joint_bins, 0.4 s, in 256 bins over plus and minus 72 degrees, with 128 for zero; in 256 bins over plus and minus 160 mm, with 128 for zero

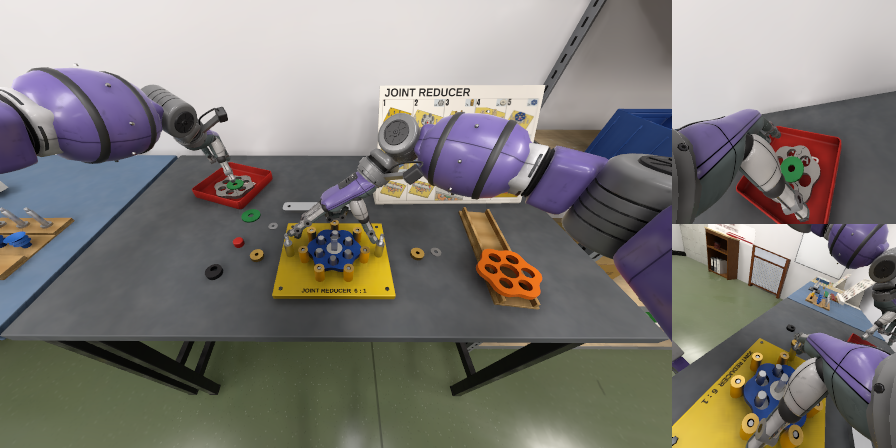R joints 113 29 -89 80 123 -68 -47, 492 -7 65, -26 3 -97, -6 100 5, 96, tips 25 -25 118, 27 143 98, 4 133 118, -10 35 63. L joints 131 37 -119 58 86 -41 58, 737 298 88, 10 -20 -97, -91 -42 -1, 72, tips 15 12 123, 16 -106 124, 6 -43 76, -10 -40 66. Torso joints 386. Base. Head 0 45. Camera 182 0 418, 71 0 -71, 0 -100 0

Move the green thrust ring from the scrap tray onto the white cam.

131 128 130 129 129 125 131 255 128 128 128 128 128 128 128 128 128 128 128 128 120 112 127 103 129 119 116 119 128 112 123 128 142 127 128 128 128 128 128 128 128 128 128 128 128 128
